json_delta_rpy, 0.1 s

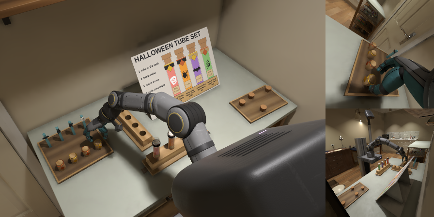R 604 142 75, 0 0 -100, 47 88 0, 43, tips 12 12 104, 20 67 105, 5 68 105. Base. Camera -74 297 960, 55 -38 -74, -57 -82 0

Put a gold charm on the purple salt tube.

{"arm": {"position": {"x": 0.9, "y": 1.8, "z": -3.1}, "grip": 0.55}}
